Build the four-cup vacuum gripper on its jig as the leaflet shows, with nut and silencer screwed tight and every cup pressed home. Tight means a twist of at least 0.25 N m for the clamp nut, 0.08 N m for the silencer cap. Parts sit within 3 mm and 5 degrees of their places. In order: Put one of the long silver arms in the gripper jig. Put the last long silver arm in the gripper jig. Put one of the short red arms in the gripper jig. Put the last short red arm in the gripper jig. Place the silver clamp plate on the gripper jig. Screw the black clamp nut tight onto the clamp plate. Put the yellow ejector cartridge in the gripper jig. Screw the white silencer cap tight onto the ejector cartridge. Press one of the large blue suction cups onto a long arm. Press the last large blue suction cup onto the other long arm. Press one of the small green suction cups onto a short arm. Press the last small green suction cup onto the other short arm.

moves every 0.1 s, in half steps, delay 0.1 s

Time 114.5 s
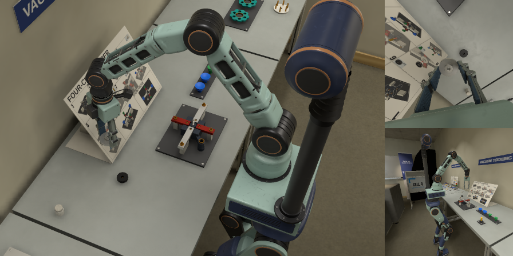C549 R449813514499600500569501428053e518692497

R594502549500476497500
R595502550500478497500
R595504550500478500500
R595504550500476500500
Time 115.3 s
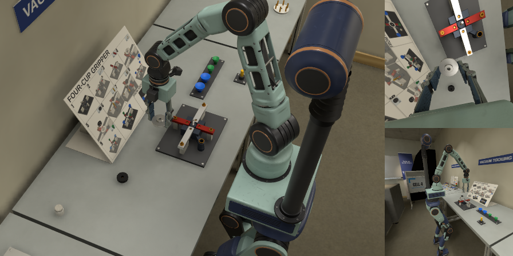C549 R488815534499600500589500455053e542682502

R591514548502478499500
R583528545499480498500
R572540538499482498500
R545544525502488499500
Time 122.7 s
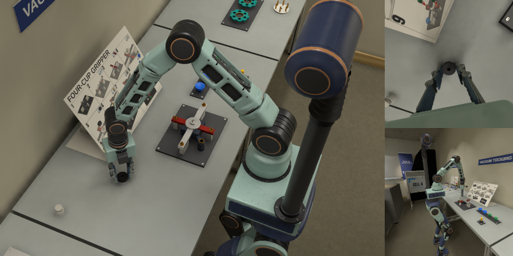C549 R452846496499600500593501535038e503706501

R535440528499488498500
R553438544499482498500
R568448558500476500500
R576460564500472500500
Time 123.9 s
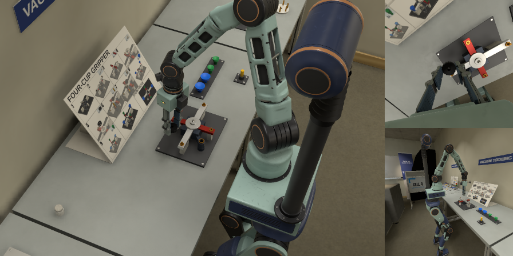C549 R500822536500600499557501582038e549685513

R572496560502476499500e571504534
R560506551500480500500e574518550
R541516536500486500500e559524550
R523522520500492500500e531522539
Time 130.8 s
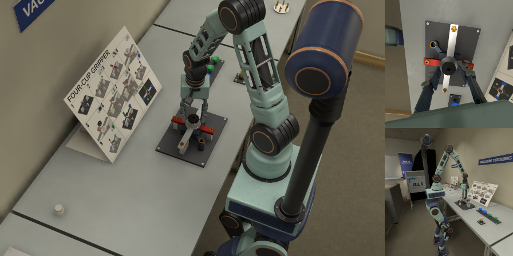C549 R512829546501600501402501480052e538685506

R500500500497398500500
R500500500498396501500
R500500500500398500500
R500500500500398500500
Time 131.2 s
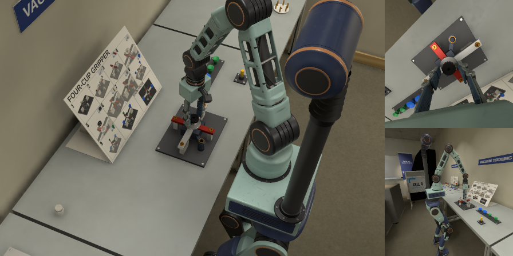C549 R513829547500600501444501417052e543685510

R500500500499398498500
R500500500499398498500
R500500500500396500500
R500500500500398500500e529504522
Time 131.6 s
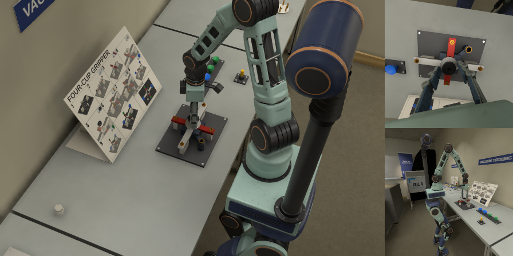C549 R513829547501600501519501402052e547685513

R500500500500398500500
R500500500500398500500
R500500500500398500500
R500500500499404498500
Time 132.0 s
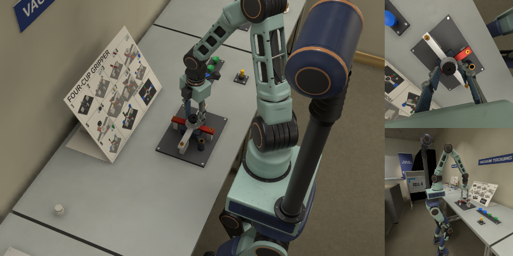C549 R513829547500600501583500444052e553686518

R500500500499440498500
hold
hold
hold
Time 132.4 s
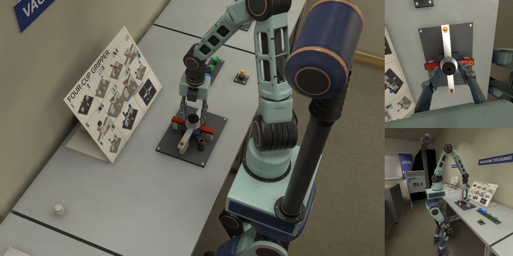C549 R513829547501600501597499477052e555687519

R500500500498502501460
R500500500500504500460
R500500500500506500460
R500500500500514500460
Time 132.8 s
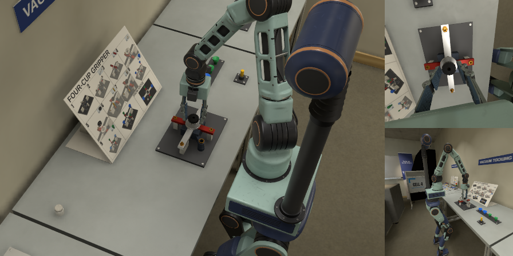C549 R513829547501600501597499474038e555687519

R500500500501548502490
R500502500501582502490
R500502500500600500490
R500502500500604500500
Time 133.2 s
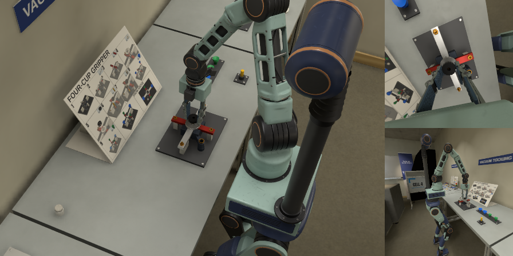C549 R513829547501600501577500436037e551686517

R500502500501602502500
R500500500501602502500
R500500500501604502500
R500500500503604500500
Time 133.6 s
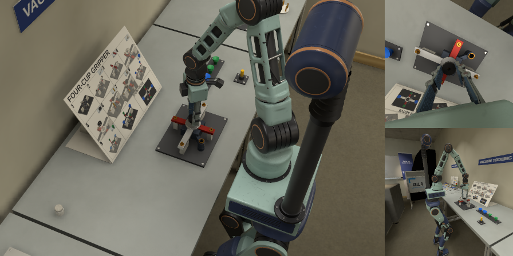C549 R513829547500600500510500401037e546685513

R500500500503604500500
R500500500503602500500
R500500500502602499500
R500500500502602499500
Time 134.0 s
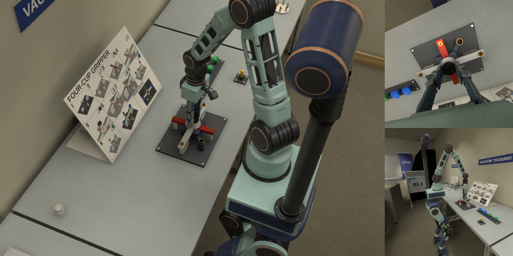C549 R513829546500600500437500423037e541685509

R500500500503602500500
R500500500502602499500
R500500500502602499500
R500500500502602499500
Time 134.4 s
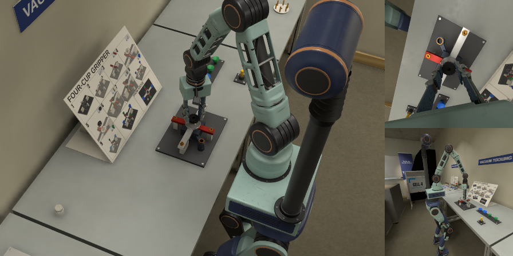C549 R512829546500600500400500498037e537685505

R500500500502604499500
R500500500502602499500
R500500500502604499500
R500500500503602500500e481502484
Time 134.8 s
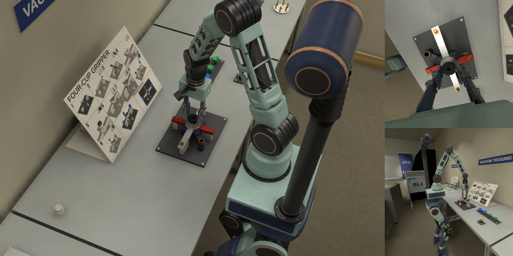C549 R512829546500600500422500562037e532686502

R500500500503602500500
R500500500502604499500
R500500500503602500500
R502500499503602500500
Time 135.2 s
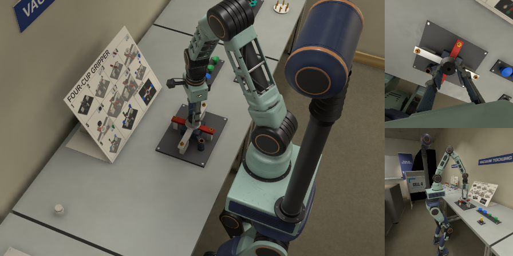C549 R512829546500600500488500599037e527687498

R500500500503602500500
R500500500504596499500
R500500500503560497500
hold
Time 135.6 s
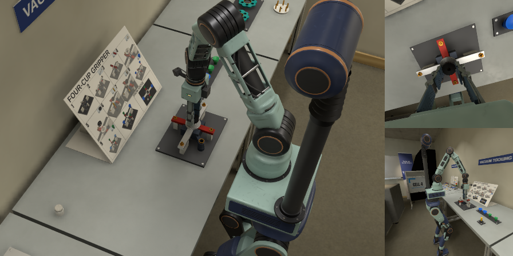C549 R512829546500600500556500583037e522689495

hold
hold
R500498500502496499515
R500498500502488499500
